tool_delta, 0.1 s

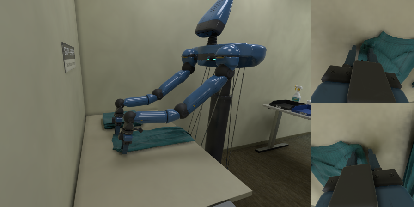R -275 547 1105, -10 98 -18, -34 14 93, 36. L -178 546 877, -19 98 7, -33 -13 93, 36. Base. Camera 571, 1 27 96, 100 -3 0

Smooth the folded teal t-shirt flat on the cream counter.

R498501506 L498500506 B500500500
